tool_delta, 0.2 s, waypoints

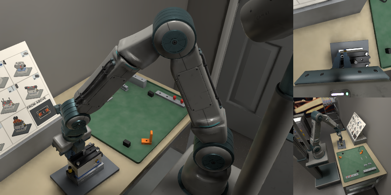R -187 798 693, -17 96 20, 70 -2 72, 8. Base. Camera 922, 5 62 79, 100 -8 0

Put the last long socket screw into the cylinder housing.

R499500504500500500492 B500500500
